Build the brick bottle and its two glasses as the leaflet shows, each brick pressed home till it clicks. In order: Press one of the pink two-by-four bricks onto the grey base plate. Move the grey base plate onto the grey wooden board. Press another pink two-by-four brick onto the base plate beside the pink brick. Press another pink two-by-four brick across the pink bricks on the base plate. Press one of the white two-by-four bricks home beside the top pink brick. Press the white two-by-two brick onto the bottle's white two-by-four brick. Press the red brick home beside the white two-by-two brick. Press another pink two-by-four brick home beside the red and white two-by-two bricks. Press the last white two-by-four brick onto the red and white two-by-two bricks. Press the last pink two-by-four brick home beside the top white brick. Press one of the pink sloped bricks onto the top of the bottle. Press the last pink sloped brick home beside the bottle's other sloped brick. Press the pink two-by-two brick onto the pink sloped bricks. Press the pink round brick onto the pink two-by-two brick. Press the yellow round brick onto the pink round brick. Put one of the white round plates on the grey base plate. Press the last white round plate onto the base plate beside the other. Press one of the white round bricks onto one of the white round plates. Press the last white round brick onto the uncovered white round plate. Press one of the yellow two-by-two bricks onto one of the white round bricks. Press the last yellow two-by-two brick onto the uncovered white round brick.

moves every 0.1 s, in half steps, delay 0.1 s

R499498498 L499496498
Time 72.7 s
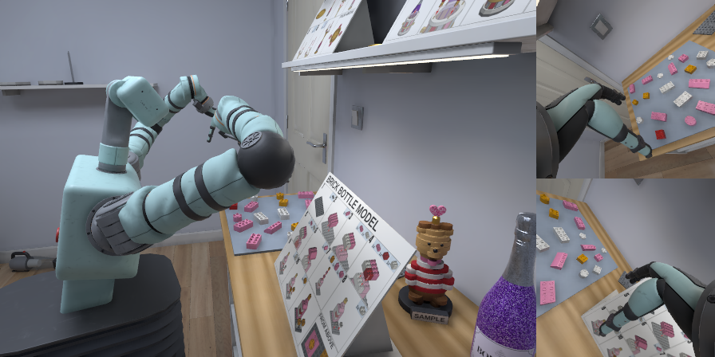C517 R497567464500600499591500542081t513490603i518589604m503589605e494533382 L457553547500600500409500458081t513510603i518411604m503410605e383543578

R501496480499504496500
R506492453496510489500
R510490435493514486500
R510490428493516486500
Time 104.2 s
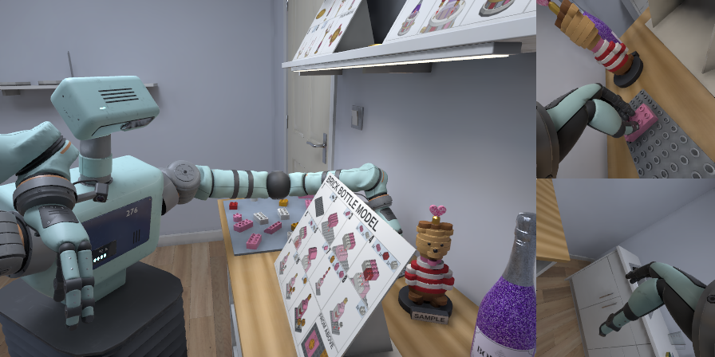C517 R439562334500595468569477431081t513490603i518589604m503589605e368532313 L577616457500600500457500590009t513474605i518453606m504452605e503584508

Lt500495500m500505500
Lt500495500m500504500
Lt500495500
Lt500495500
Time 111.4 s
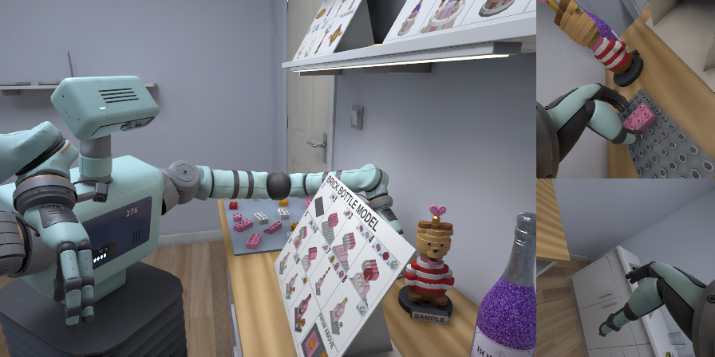C517 R439562334500595468569477431081t513490603i518589604m503589605e368531313 L577617458500600500457500590046t512490604i518432605m503431605e503584507

L496512499
L496514501
L496514501
L496514501
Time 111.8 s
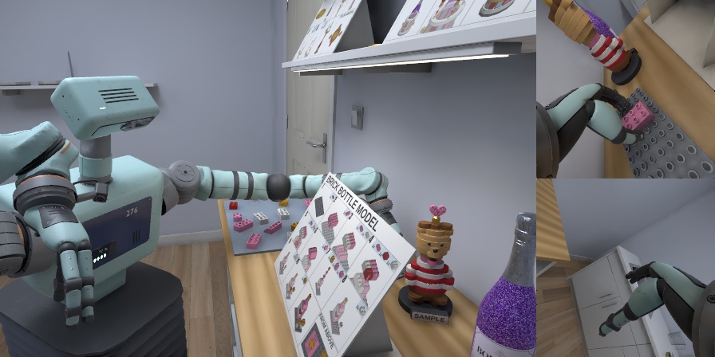C517 R439562334500595468569477431081t513490603i518589604m503589605e368532313 L577620458500600500457500590046t512490604i518432605m503431605e503586507

L498510501
hold
hold
hold
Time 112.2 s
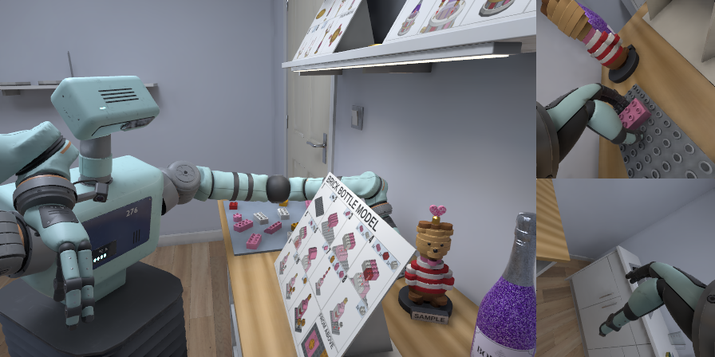C517 R439562334500595468569477431081t513490603i518589604m503589605e368531313 L577622458500600500457500590046t512490604i518432605m503431605e503587507

hold
hold
L496496501m501500501
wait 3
Lt500494500i500506500m500506500
Lt500488500i500511500m500512500
Lt501490499i500506499m500504499
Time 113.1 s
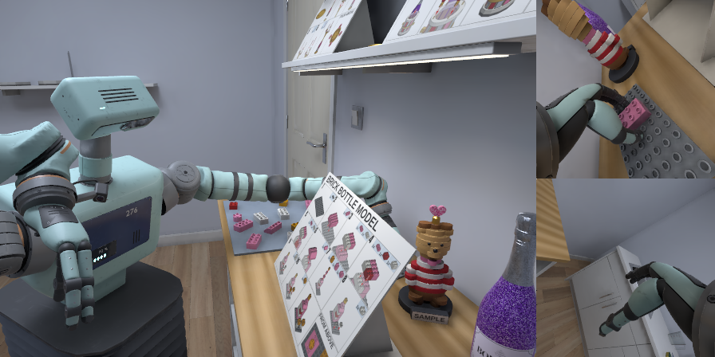C517 R439562334500595468569477431081t513490603i518589604m503589605e368532313 L577622458500600500457500590040t513487604i518435606m504434606e503587507

Lt502476493i499515496m500508497
Lt504464485i499524492m500512495
Lt504463483i499526490m500514495
Li500527490m500514496
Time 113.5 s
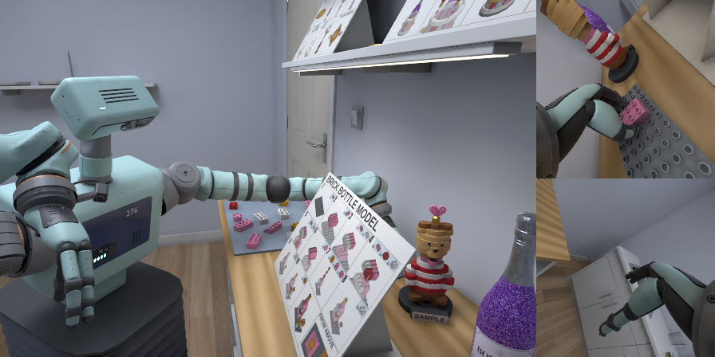C517 R439562334500595468569477431081t513490603i518589604m503589605e368532313 L577622458500600500457500590026t513478604i517440605m504440604e503587507

Li501526490
Lt504468486i500523492m500512496
Lt504472489i495517494m500510497
Lt505478493i495513496m499508498
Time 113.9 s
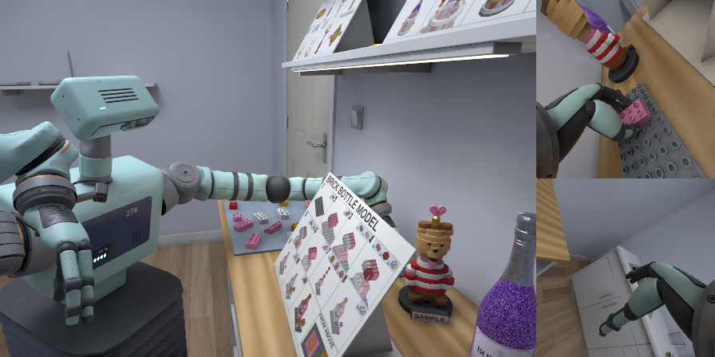C517 R439562334500595468569477431081t513490603i518589604m503589605e368531313 L577622458500600500457500590025t511479604i521442605m504440605e503587507

Lt505483495i497510497m500506498
Lt504486497i498508498m500505499
Lt503489498i499507499
Lt502488497i499508498
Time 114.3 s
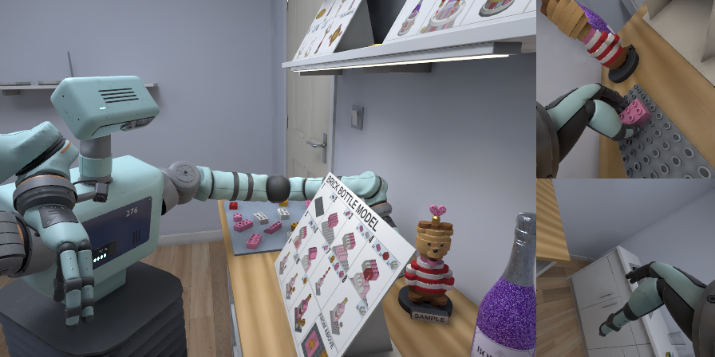C517 R439562334500595468569477431081t513490603i518589604m503589605e368531313 L577622458500600500457500590027t513480604i518441605m504440605e503587507

Lt502486497i499510498
Lt502484495i499511497m500506498
Lt502480494i500513497m500507498
L497492499t502479493i500514496
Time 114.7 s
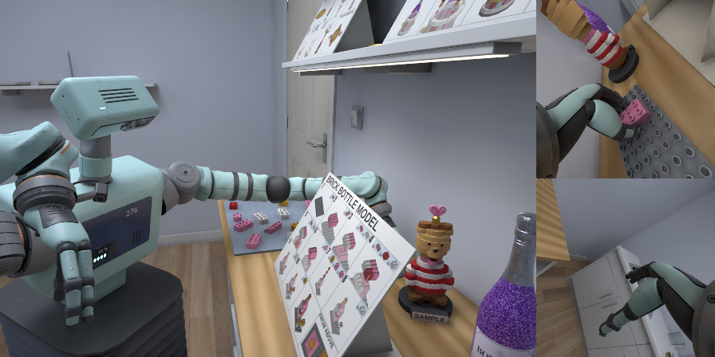C517 R439562334500595468569477431081t513490603i518589604m503589605e368532313 L577622458500600500457500590027t513480604i517441605m503440605e503587507

L497490499t502478493i500515496m501508498
L497488499
L496488501t502479493
L496488501t502480494i499513496m500507498
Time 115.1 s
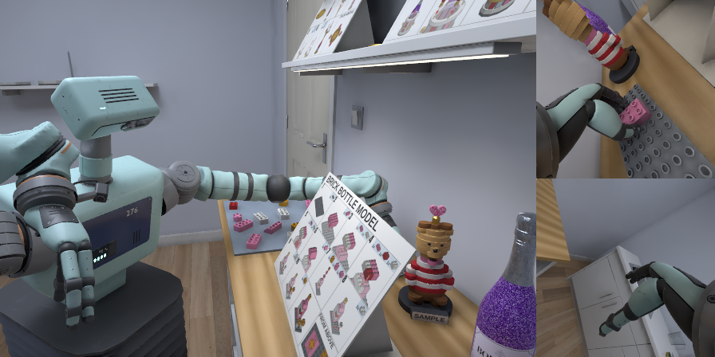C517 R439562334500595468569477431081t513490603i518589604m503589605e368531313 L577621458500600500457500590026t513479604i518441605m504440605e503586507

L496488501t502481495
Lt501482495i499512497m500506498
L497494499t501483495i499511497
Lt501484495i499510497m500505498
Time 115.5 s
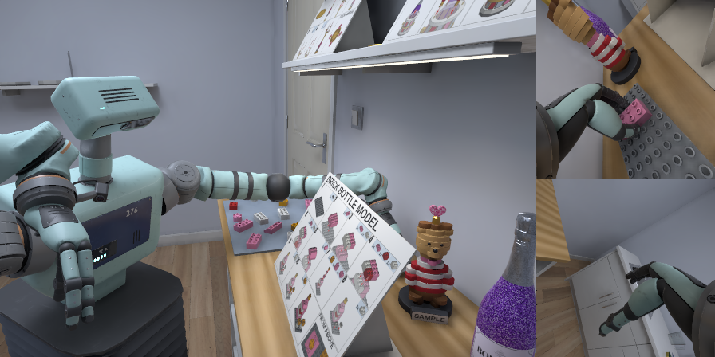C517 R439562334500595468569477431081t513490603i518589604m503589605e368532313 L577619458500600500457500590026t513480604i518441605m504440605e503585507

hold
Lt501482495i500512497m500506498
Lt502478493i500514496m500507498
Lt502475491i500516495m500508497
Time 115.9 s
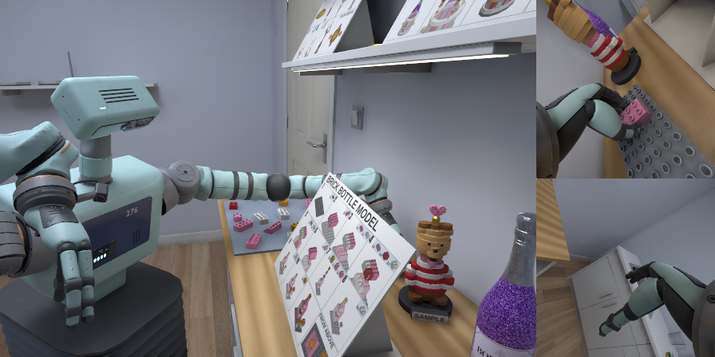C517 R439562334500595468569477431081t513490603i518589604m503589605e368531313 L577619458500600500457500590026t513480604i518441605m503440605e503585507

Lt502474491i499517495m500509497
hold
hold
R496496501 L496494501t502476492i500516495
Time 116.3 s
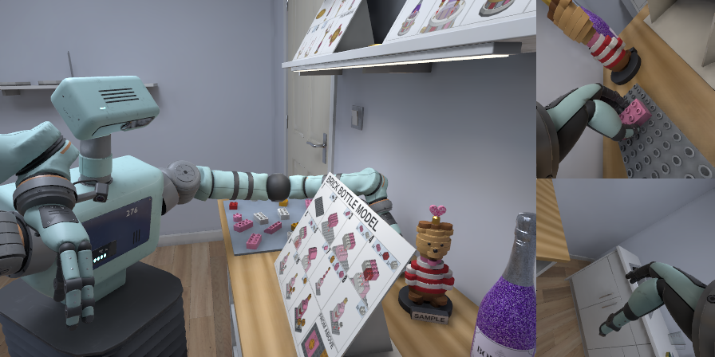C517 R439562334500595468569477431081t513490603i518589604m503589605e368532313 L577619458500600500457500590026t512479604i517441605m503441605e503585507

R496486501e500492500 L496482499t502478493i500514496m501508498e500490494
R494470502499500498500e497476503 L496466499499500498500t502480494i500513497e497476486
R492456503e493460505 L496452501t502481495i499512497m501507498e494462479
R492446503e494452506 L494442502t501482495e493454475
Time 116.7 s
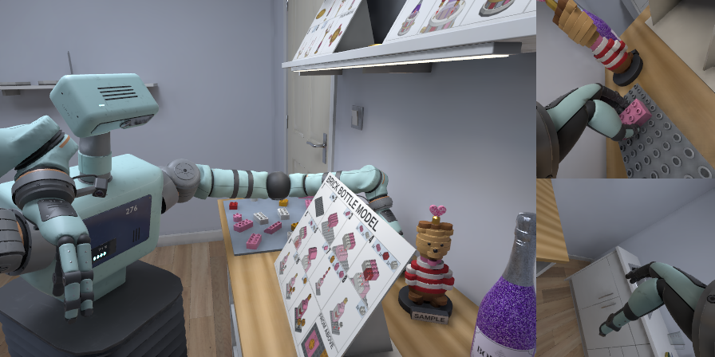C517 R439558334501595468569476431081t513490603i518589604m503589605e367526314 L577615458500600500457500590026t512480604i518441605m504440605e502580506

R494448500e496454508 L494444500t501483495i499511497m500506498e495454474
R497456499e496458506 L497454499e495456474
R500464500e498460505 L499464498t501484496e495458474
R500464500e498460505 L499464498t502481495i500512497m500507498e494458477
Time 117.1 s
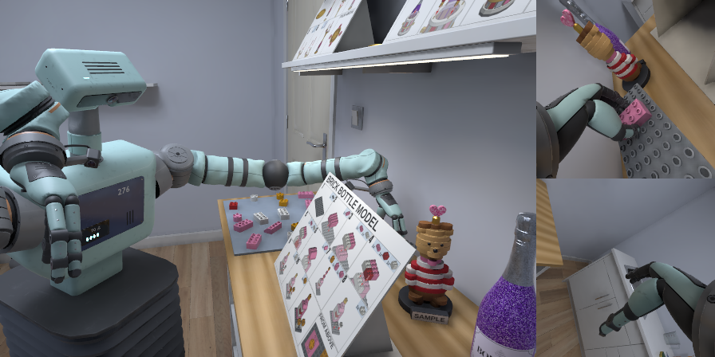C517 R438547335501595468569476431081t513490603i518589604m503589605e366517315 L577604458500600499457501590026t512480604i517441605m504440605e501571502

R497464499e498462505 L498462501i500513497e494458477
R497464499e497462503 L496462501t502480494e494458477
R497464499e498462505 L496462499e493456475
R498464501e499462504 L496464499e494454472
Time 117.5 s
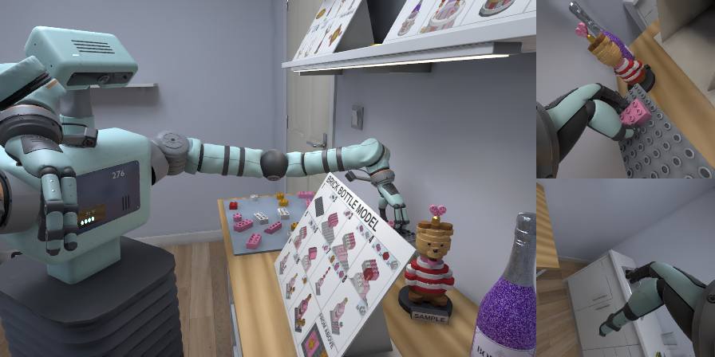C517 R439540335500595468569476431081t513490603i518589604m503589605e364508317 L577596458500600500457500590026t512480604i518441605m503441605e499561498

R500462500e499460504 L497464499t501481495i499512497e495450468
R501466497e499460504 L497466499e494446466
R499476498e501464502 L497476499t501483495i499511497e495444463
R499490498500500500500 L497490499503498501500
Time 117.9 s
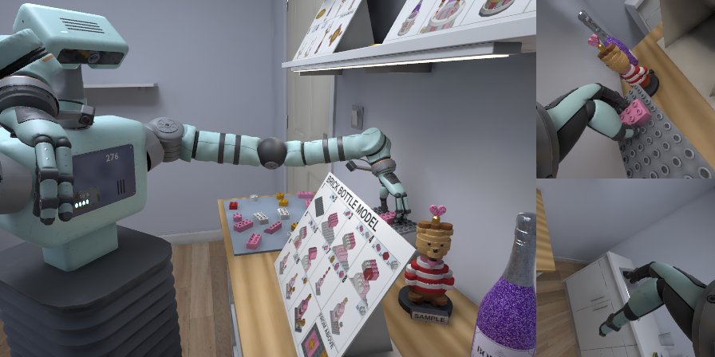C517 R439532334501595468569476431081t513490603i518589604m503589605e364499318 L577589458500600499457501590026t512480604i518441605m503440605e498550491

L496498499t502484496i499510497m501506498
hold
Lt502483495i500511497
Lt501481495i500512497m500507498
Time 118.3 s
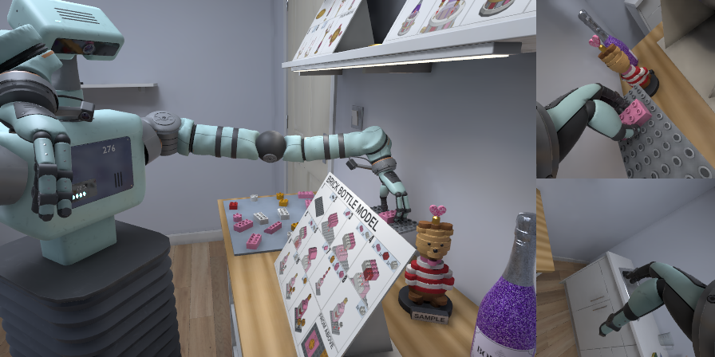C517 R439532334500595468569476431081t513490603i518589604m503589605e364499318 L577590457499600500456499590027t513480604i517441605m504441605e498549490

Lt501480494
Li499513497
R496496501 Lt502480494 B500500505
B500500515
